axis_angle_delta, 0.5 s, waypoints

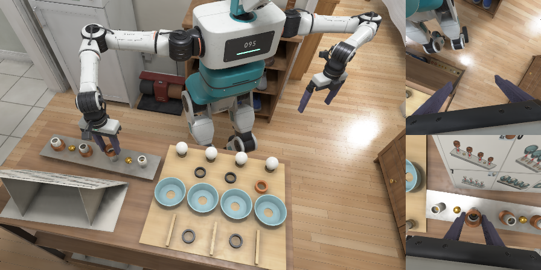R 223 -595 99, 0 0 -100, -56 -83 0, 48. L 345 250 162, 0 0 -100, 0 100 0, 128. Base. Camera 865 -495 935, -55 25 -79, 37 93 3

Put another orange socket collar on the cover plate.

right position: 0.2 -0.1 -0.8; rotation: -0.41 0.06 0.91 0.9; gripper: 3.8
left position: -0.1 0.0 0.0
base: 0.0 0.0 0.0
